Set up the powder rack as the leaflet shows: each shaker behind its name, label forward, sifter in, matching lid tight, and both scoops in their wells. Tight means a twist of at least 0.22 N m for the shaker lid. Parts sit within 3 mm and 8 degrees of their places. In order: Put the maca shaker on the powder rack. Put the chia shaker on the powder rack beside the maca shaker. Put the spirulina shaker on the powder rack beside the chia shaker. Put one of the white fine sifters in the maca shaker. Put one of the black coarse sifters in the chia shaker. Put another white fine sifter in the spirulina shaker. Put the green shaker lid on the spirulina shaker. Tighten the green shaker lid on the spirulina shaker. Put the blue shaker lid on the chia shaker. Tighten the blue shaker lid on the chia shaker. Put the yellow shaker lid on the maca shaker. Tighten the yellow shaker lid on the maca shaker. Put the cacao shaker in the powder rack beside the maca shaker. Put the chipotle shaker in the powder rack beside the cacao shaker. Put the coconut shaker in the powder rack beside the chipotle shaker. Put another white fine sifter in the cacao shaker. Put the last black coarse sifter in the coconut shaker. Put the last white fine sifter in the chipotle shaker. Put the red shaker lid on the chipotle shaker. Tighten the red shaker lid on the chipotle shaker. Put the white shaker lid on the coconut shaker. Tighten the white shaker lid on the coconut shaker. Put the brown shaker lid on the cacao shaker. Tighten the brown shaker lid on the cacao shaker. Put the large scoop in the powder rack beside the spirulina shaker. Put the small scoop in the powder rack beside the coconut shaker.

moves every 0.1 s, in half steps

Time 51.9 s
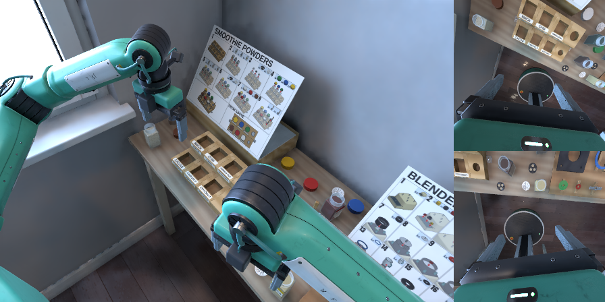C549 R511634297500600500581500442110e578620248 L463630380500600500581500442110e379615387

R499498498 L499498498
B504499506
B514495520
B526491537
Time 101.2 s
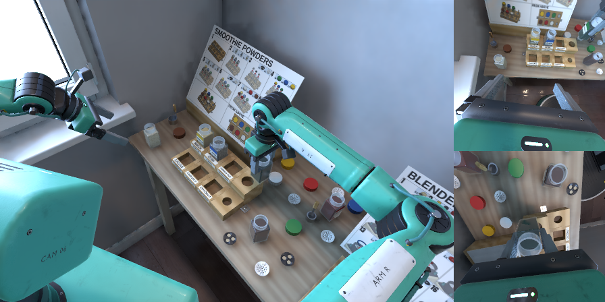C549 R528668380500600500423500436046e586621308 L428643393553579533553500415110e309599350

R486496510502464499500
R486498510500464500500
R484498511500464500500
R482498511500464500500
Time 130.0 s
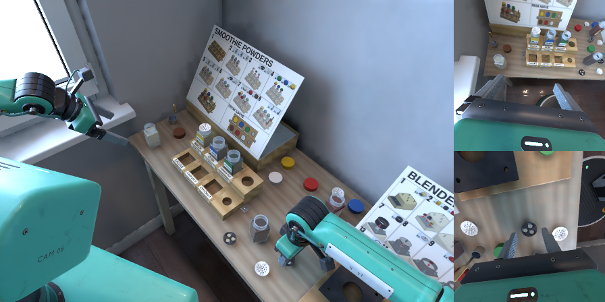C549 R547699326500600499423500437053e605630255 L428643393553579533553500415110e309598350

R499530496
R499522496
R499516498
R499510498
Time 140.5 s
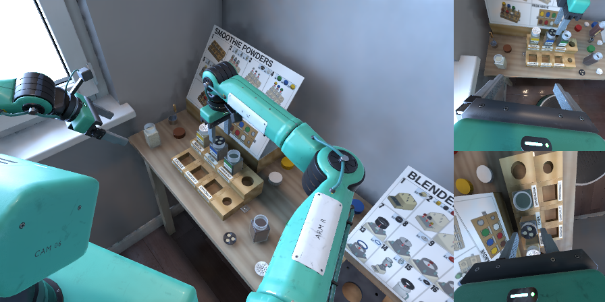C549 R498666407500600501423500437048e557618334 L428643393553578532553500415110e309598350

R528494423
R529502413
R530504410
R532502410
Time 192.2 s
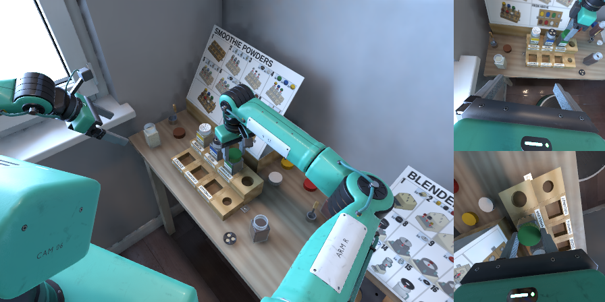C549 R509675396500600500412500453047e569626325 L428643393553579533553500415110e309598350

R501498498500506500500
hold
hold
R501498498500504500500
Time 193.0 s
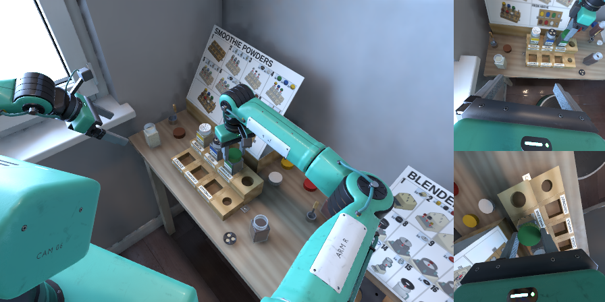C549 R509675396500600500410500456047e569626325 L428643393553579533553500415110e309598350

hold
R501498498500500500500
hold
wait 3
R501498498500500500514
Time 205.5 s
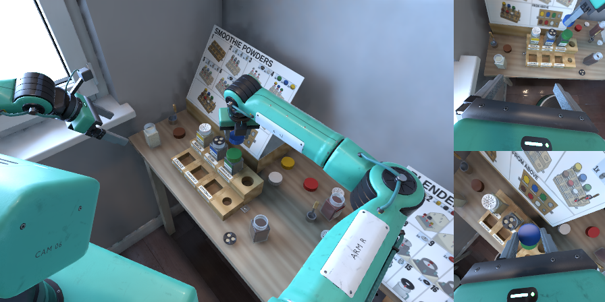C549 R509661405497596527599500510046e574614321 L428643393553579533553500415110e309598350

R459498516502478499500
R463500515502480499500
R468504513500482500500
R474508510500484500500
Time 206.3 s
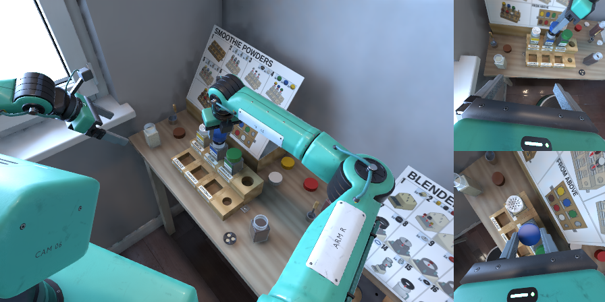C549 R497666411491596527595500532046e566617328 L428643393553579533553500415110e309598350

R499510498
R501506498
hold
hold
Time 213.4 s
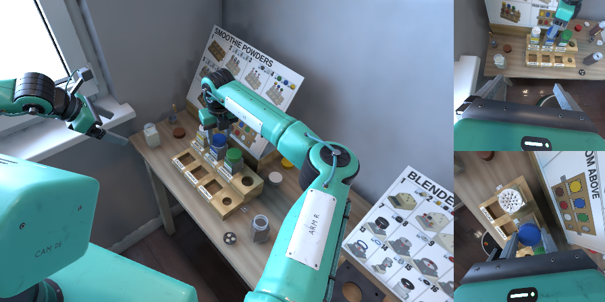C549 R497673411500600500593500538047e553617336 L428643393553579533553500415110e309598350

R501498498500500500497
hold
R499498496502500499497
hold
R501498498
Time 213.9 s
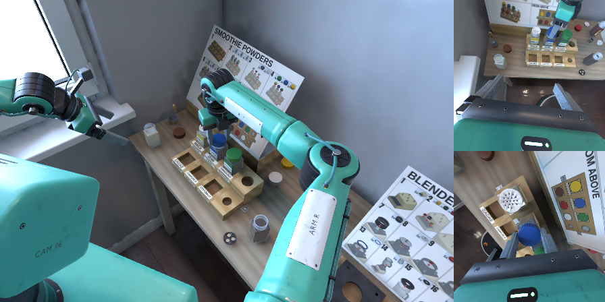C549 R496673411501600500593499538047e553617336 L428643393553579533553500415110e309598350

hold
R501498498500500500497
hold
R501498498500508500500
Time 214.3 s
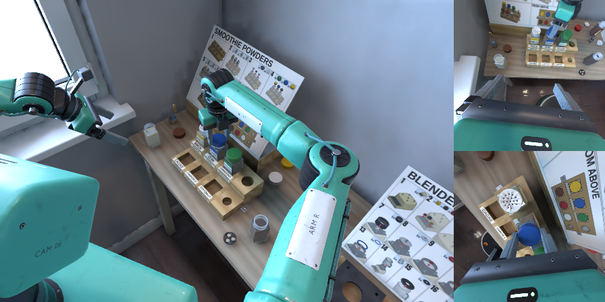C549 R497673411501600500593500538047e553617336 L428643393553579533553500415110e309598350

R501500498500524500500
R501502498500546500500
R501502498500570500500
R501502498500588500500
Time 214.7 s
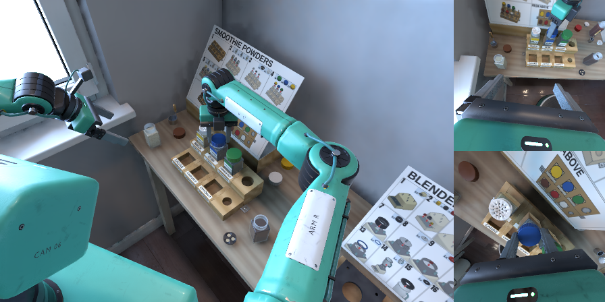C549 R497673411500600500600500504047e552617336 L428643393553579533553500415110e309598350

R501502498500592500500
R501502496500592500500
R501502496500592500500
R501502498500592500500
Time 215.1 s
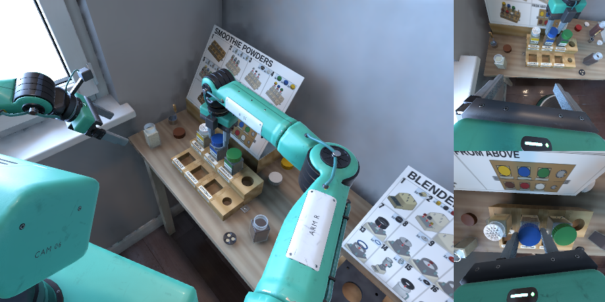C549 R497673411500600500579500439047e553617336 L428643393553579533553500415110e309598350

R501502498500592500500
R501502496500592500500
R501502496500592500500
R501502498500592500500
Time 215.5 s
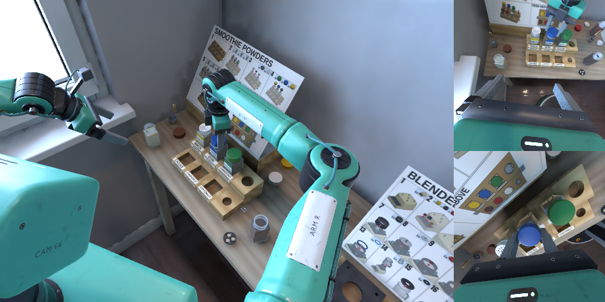C549 R497673411500600500512500401047e553618336 L428643393553579533553500415110e309598350

R499502498499592498500
R499500496499592498500
R501502496500592500500
R501502496501592502500
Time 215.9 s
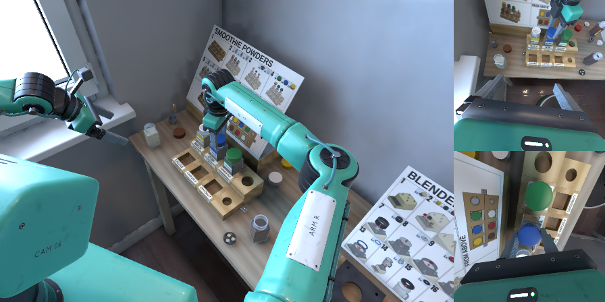C549 R497673411500600500445500417047e553618336 L428643393553579533553500415110e309598350

R501500498500592500500
R499500498500590500500
R499502498500592500500
R501502498500592500500
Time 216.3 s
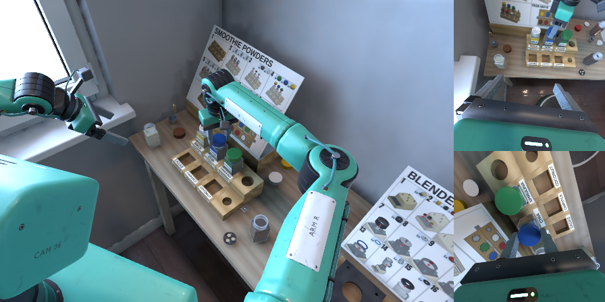C549 R497673411501600500404501472047e553619336 L428643393553579533553500415110e309598350

R501500498501592502500
R501500498501592502500
R499502498500592500500
R499502498500590500500
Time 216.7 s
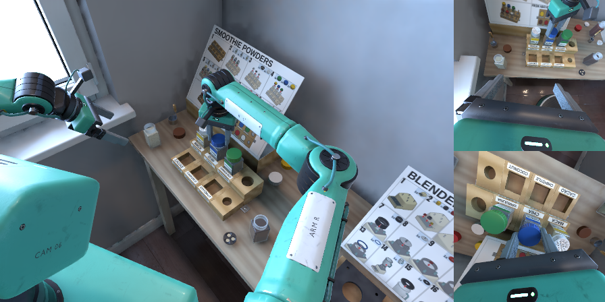C549 R497673411500600500409500541047e552620336 L428643393553579533553500415110e309598350

R499500498500590500500
R501500498501592502500
R501502498501592502500
R501502498500590500500
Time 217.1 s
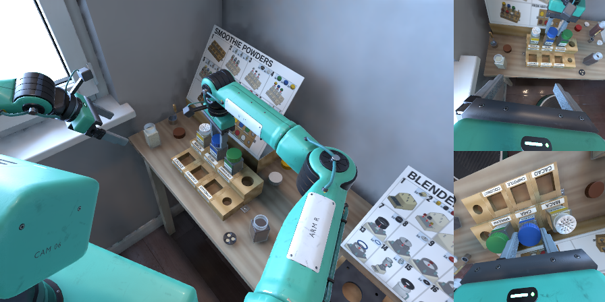C549 R497674411500600500456500590047e552620336 L428643393553579533553500415110e309598350

R501500498500592500500
R501500498502592499500
R501500498502592499500
R501502498501580502500
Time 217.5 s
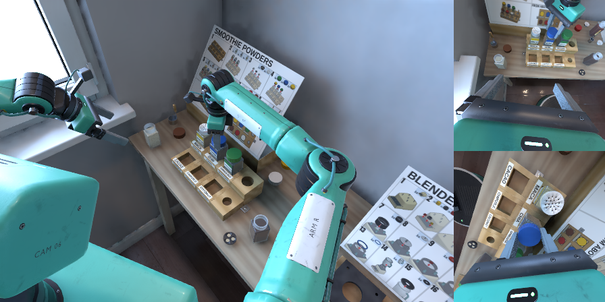C549 R496674411501600500516500599047e552621336 L428643393553579533553500415110e309598350

R501500498501564502500
R501500498500538500500
R501500498500516500500
hold
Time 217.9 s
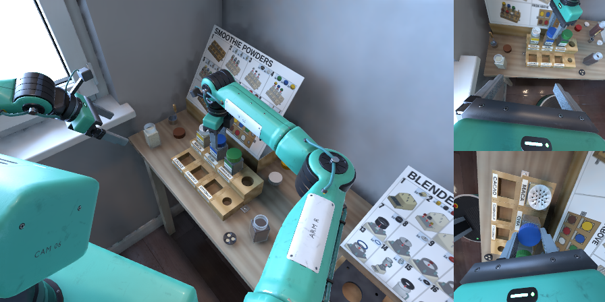C549 R497674411500600500547500588047e552622336 L428643393553579533553500415110e309598350

hold
R501500498500500500510
hold
hold
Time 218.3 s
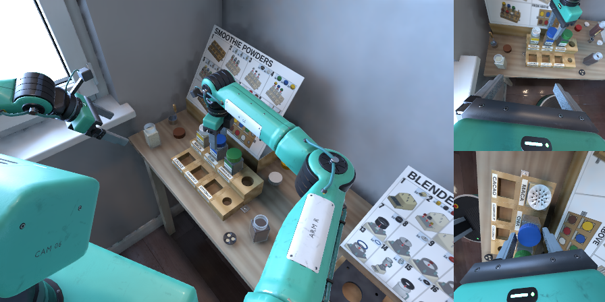C549 R497674411500600500547500588057e552622336 L428643393553579533553500415110e309598350

hold
R501498496502496499500
R501496498502476499500
R501496498500454500500
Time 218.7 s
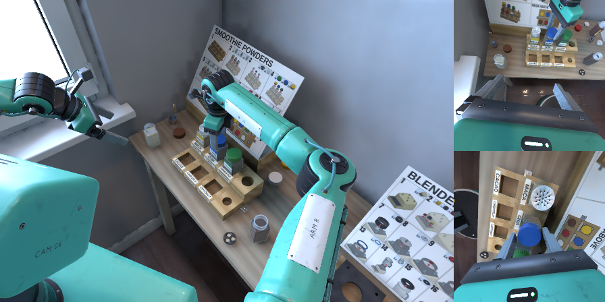C549 R497674411500600500535500594057e552622336 L428643393553579533553500415110e309598350

R501496498500428500500
R501498496500406500500
R501498496500396500500
R501498498500396500500
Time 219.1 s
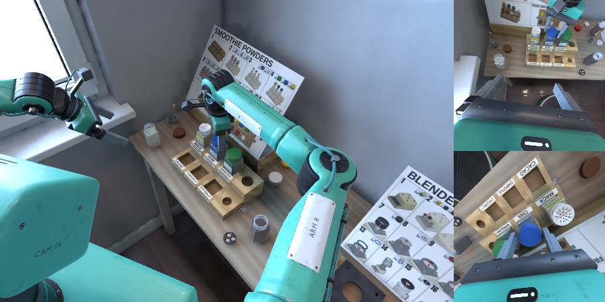C549 R497674411500600500466500594057e553621336 L428643393553579533553500415110e309598350

R501496498500398500500
R499498498500396500500
R501498498500396500500
R501498498500394500500
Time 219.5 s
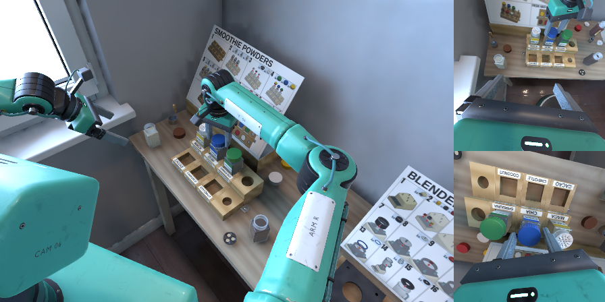C549 R497674411500600500413500550057e552620336 L428643393553579533553500415110e309598350

R501498498501398502500
R501500498501396502500
R501498498500396500500
R499498496500396500500
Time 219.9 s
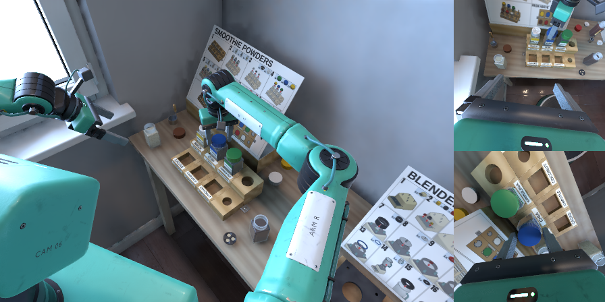C549 R497674411500600500407500464057e553619336 L428643393553579533553500415110e309598350

R499498496500394500500
R501498498500396500500
R503496497501398502500
R503496497501396502500
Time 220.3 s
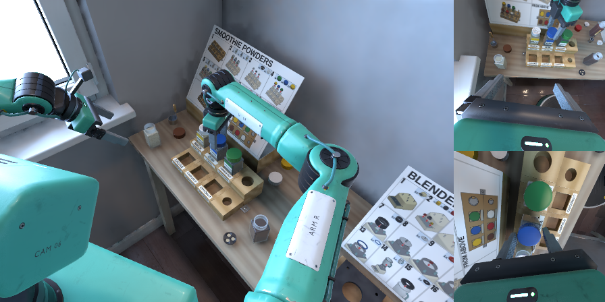C549 R497674411500600500461500408057e553618336 L428643393553579533553500415110e309598350

R501498498500398500500
R501498498500396500500
R501498498500396500500
R501496498500396500500
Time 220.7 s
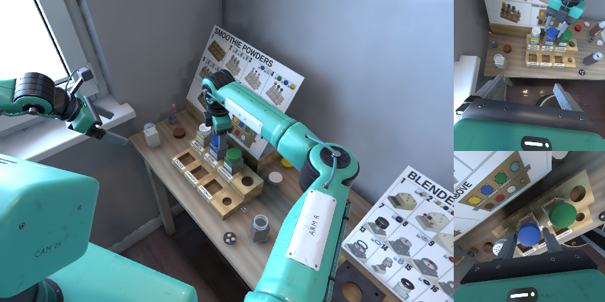C549 R497674411500600500529500404057e553618336 L428643393553579533553500415110e309598350

R499498496500396500500
R499498496500398500500
R501498498500398500500
R501498498500394500500
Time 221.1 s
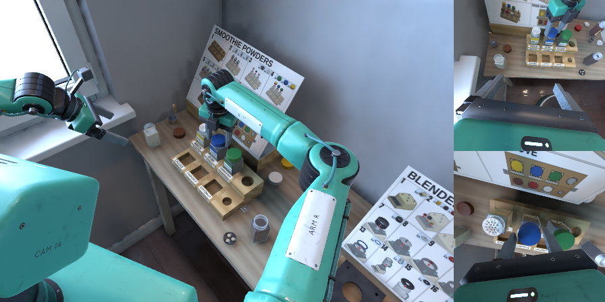C549 R497674411500600500593500463057e553617336 L428643393553579533553500415110e309598350

R501498498500396500500
R501498498500400500500
R501498498500418500500
R501498498500442500500
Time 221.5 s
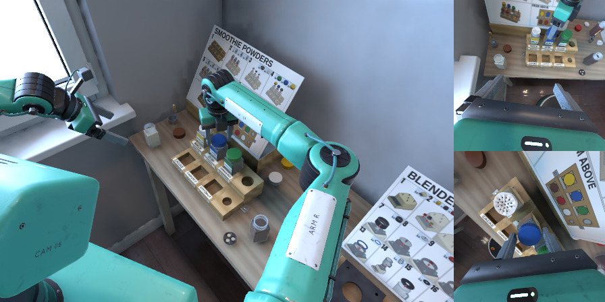C549 R497674411500600500595500530057e553617336 L428643393553579533553500415110e309598350

R501498498500468500500
hold
hold
R501498498500502500497
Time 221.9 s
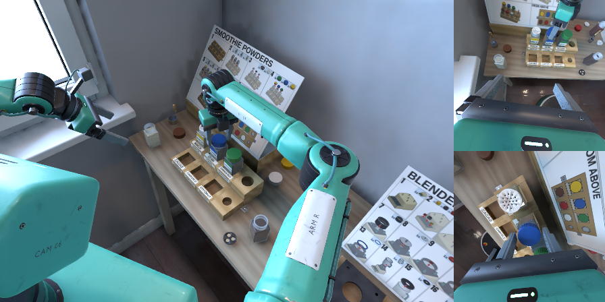C549 R497674411500600500593500538057e553617336 L428643393553579533553500415110e309598350

hold
R501498496500500500497
hold
R501498498500500500497
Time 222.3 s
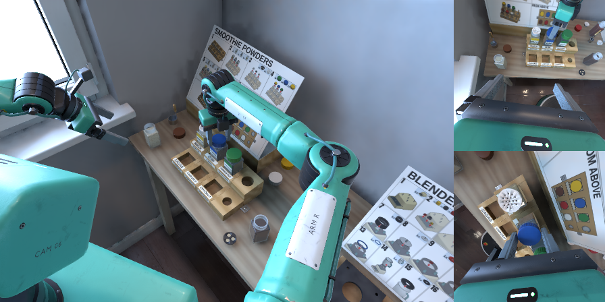C549 R497674411501600500593500538048e553617336 L428643393553579533553500415110e309598350

hold
R501498498501500502497
hold
R501498498500500500497
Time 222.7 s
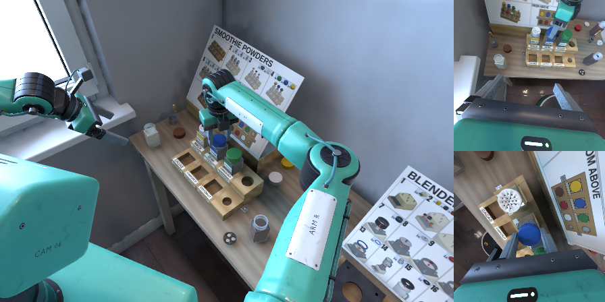C549 R497674411500600500593500538047e553617336 L428643393553579533553500415110e309598350

hold
hold
hold
R501500498500508500500
R501502498502524499500
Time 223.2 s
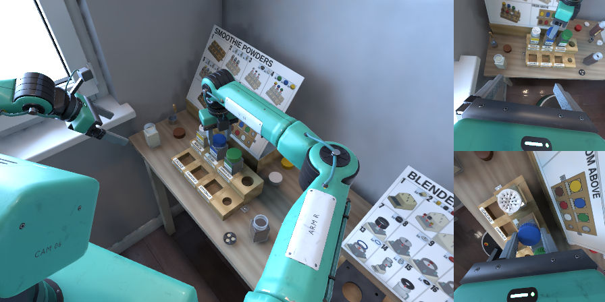C549 R497674411500600500593500536047e553617336 L428643393553579533553500415110e309598350

R501502496502546499500
R501502498500572500500
R501502498500586500500
R501502498500592500500
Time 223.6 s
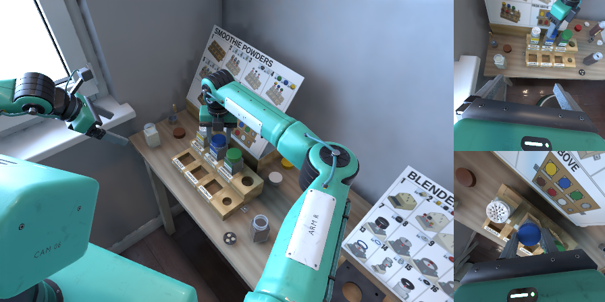C549 R497674411501600500599499488047e553617336 L428643393553579533553500415110e309598350

R501502498500594500500
R501502498500592500500
R501502498500592500500
R501502498502594499500
